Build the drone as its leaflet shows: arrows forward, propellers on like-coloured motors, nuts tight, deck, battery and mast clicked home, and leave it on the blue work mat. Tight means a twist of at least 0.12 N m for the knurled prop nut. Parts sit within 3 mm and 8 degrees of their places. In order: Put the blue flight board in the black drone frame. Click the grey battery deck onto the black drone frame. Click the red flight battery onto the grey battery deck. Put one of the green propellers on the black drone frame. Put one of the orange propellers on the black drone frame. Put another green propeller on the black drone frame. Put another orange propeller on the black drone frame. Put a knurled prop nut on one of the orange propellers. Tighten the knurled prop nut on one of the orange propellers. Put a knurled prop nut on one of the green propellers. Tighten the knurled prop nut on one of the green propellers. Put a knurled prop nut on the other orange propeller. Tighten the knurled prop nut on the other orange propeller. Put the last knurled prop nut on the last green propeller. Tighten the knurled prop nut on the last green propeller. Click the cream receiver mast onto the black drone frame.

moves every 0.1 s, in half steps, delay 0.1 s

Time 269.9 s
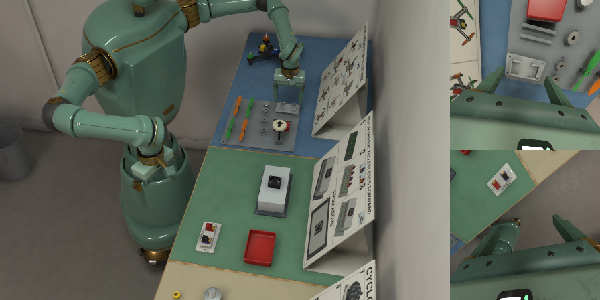C543 R441732462500600501441501420110e377687494 L547771612497600499402497521085e529698678

hold
L500516500500500500495
L500532500500500500491
L499538502
L499536502
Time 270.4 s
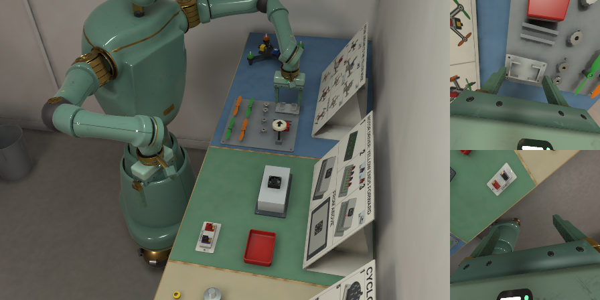C543 R441732462500600501441501420110e377687494 L547776612497600499402497521076e529701677

L499520502
L500506500
hold
L499498502500500500460
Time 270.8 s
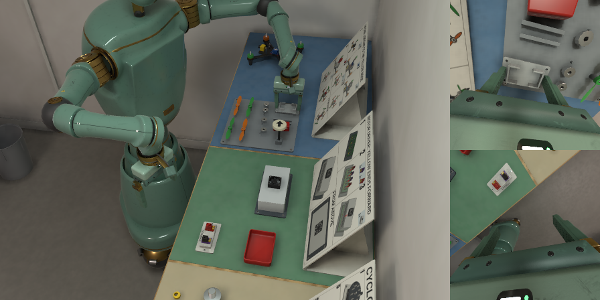C543 R441732462500600501441501420110e377687494 L547780612497600499402497521076e529703677

L499498502500500500460
L500500500500500500460
L498500499500500500490
L497498501500500500490
